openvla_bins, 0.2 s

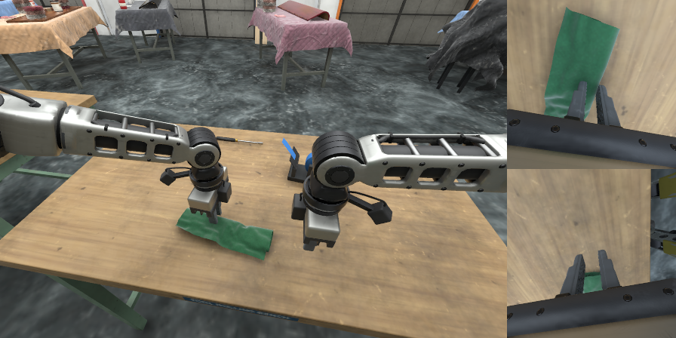R 112 140 433, 0 73 68, -17 67 -72, 21. L -96 115 537, 0 74 67, 24 -65 72, 16. Base. Camera 1327, 0 -73 -68

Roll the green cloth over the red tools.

128 128 128 128 128 128 50 128 125 124 128 131 131 37 128 128 128
